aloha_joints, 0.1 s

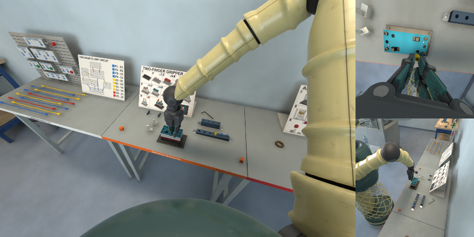R joints 131 17 37 121 114 43 107, 599 -40 133, 1 0 -100, -54 -84 0, 11. Torso joints 705. Base. Head -6 45. Camera 131 -9 705, 70 -7 -71, -11 -99 0
[2.278, 0.300, 0.654, 2.107, 1.992, 0.742, 1.869, 0.10, 0.705, 0.000, 0.000, 0.000, -0.106, 0.790]

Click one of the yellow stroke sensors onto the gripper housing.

[2.273, 0.302, 0.650, 2.102, 1.990, 0.742, 1.865, 0.00, 0.705, 0.000, 0.000, 0.000, -0.105, 0.790]
